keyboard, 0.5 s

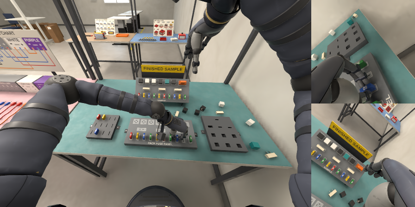R 124 155 362, 0 100 0, 0 0 100, 96, tips 15 -12 123, 21 106 124, 4 106 125, -13 107 122, -28 104 102. L 114 504 257, 4 100 -1, -100 4 3, 9, tips 15 -34 124, 22 -58 125, 8 -58 125, -10 -43 56, -22 -42 51. Base. Head 0 45. Camera 554, 0 71 71, 100 0 0

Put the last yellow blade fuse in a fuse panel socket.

L> a8 r19 w2 z4 index 0 -1 0 middle -1 -2 0 ring 0 2 5 little 0 2 4
